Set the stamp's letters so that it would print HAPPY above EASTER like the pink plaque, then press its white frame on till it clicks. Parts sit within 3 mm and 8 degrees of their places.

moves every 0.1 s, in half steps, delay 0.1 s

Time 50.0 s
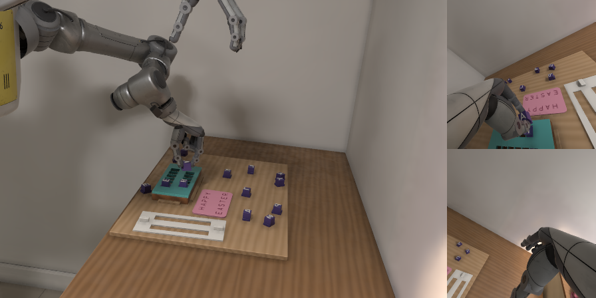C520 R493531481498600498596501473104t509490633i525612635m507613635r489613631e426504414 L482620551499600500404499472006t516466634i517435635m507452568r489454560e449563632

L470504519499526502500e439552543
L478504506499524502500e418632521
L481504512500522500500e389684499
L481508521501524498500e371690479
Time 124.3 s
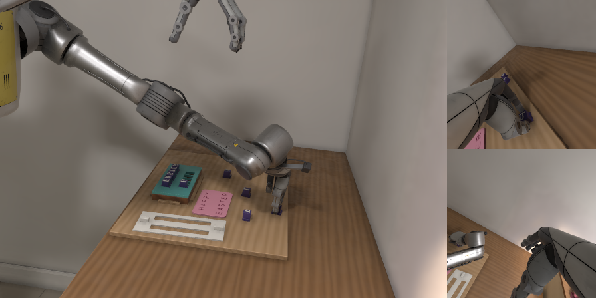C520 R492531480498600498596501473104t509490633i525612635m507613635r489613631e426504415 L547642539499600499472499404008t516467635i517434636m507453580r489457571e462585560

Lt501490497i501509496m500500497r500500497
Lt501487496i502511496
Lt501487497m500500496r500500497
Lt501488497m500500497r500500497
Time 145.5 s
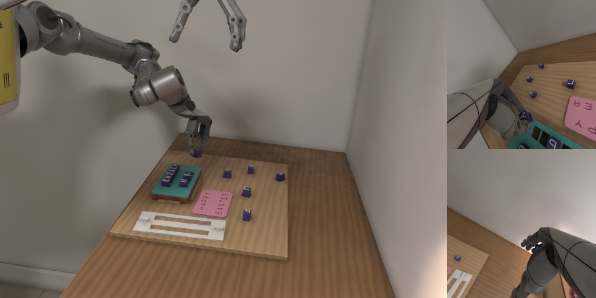C520 R493531481498600498596501473104t509490633i525612635m507613635r489613631e426504414 L489622581500600499435499424006t516466634i517435636m507452568r489453560e436569643

L486506496501466503500e533480476
L488506497501466503500e538464476
L489508498501466503500e537460478
L491506499501464503500e533466476
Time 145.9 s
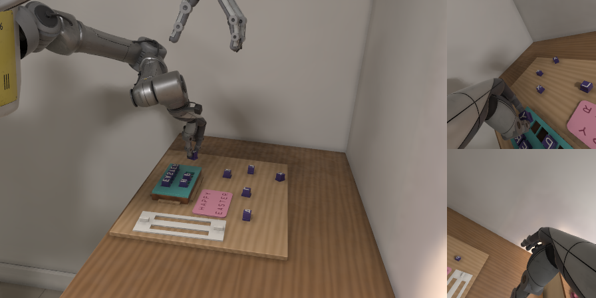C520 R493531481498600498596501473104t509490633i525612635m507613635r489613631e426504415 L486623580500600499456499410006t516466634i517435636m507452568r489453560e442565639

L494506499501464503500e529472475
L495508497502470501500e526478476
L497508498500474500500e521482480
L497514498499482502500e515490486
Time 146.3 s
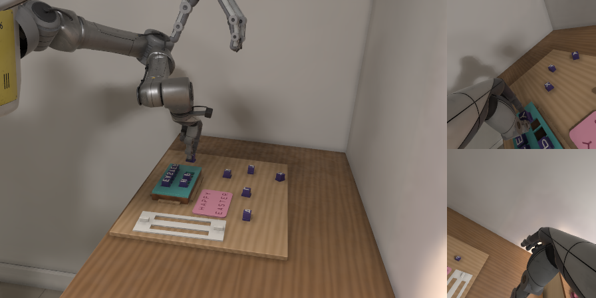C520 R493531481498600498596501473104t509490633i525612635m507613635r489613631e426504414 L485626580500600499481499402006t516466634i517435636m507452568r489453560e448558635

L496520500e511496490
L496516500
hold
hold
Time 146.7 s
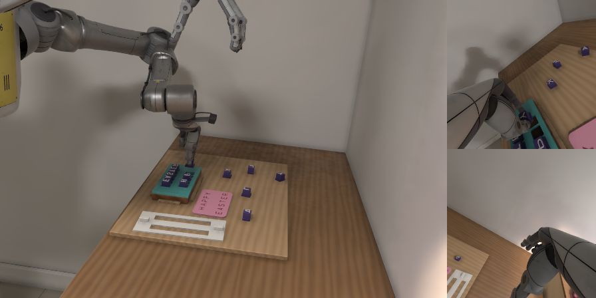C520 R493531481498600498596502473104t509490633i525612635m507613635r489613631e426504415 L485630580499600499489499401006t516466634i517435636m507452568r489453560e450557633

hold
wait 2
L498498499
L500500500t503489497
hold
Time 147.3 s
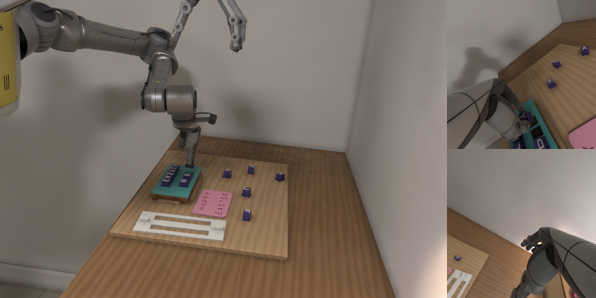C520 R493531481498600498596501473104t509490633i525612635m507613635r489613631e426504415 L485630580499600499488499401006t516466634i517435636m507452568r489453560e450557633

hold
L498504499501498498500
L497510498
L497512498
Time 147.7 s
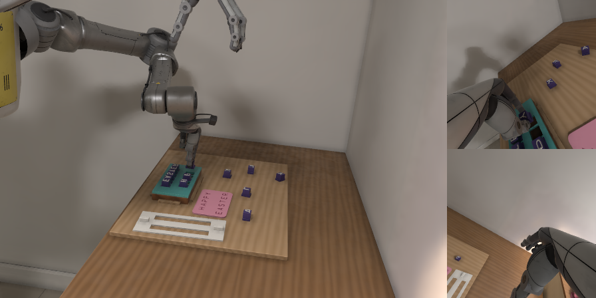C520 R493531481498600498596501473104t509490633i525612635m507613635r489613631e426504415 L485631580499600499489499401006t516466634i517435636m507452568r489453560e450557633

L497512501t503489497
L497512501t503489497
L497512501t503489497
Lt503489497
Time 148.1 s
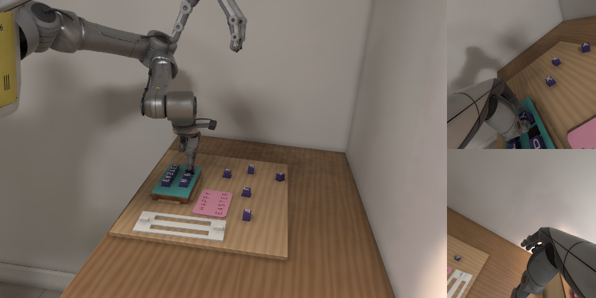C520 R493531481498600498596501473104t509490633i525612635m507613635r489613631e426504415 L485634580499600499489499401006t516466634i517435636m507452568r489453560e450559632

Lt503489497
Lt503489497
Lt503489497
Lt503489497
L499498497t503489497
L500500496t503489497
Lt503489497
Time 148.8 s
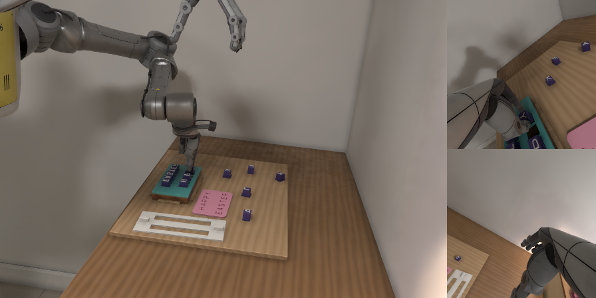C520 R493531481498600498596501473104t509490633i525612635m507613635r489613631e426504415 L485635580500600499489499401006t516466634i517435636m507452568r489453560e450560632

L497500498t503489497
L497502498t503489497
Lt503489497
L498500499t503489497
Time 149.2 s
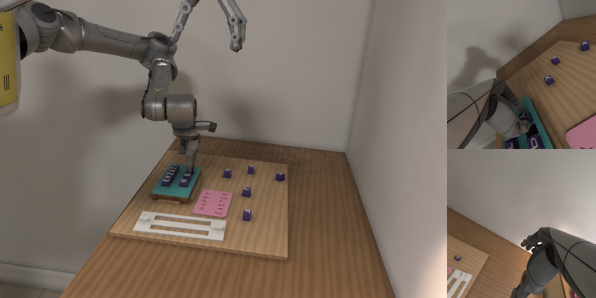C520 R493531481498600498596501473104t509490633i525612635m507613635r489613631e426504415 L485635580500600499489499401006t516466634i517435636m507452568r489453560e450561632

L499502497t503489497
L499502497t503489497
L498498499t503489497
Lt503489497
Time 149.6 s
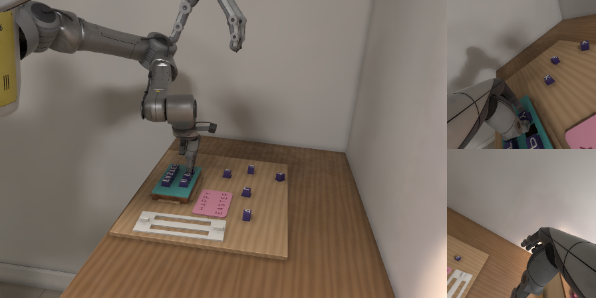C520 R492531481498600498596501473104t509490633i525612635m507613635r489613631e426504415 L485636580500600499489499401006t516466634i517435636m507452568r489453560e450561632

Lt503489497
Lt503489497
Lt503489497
Lt503489497
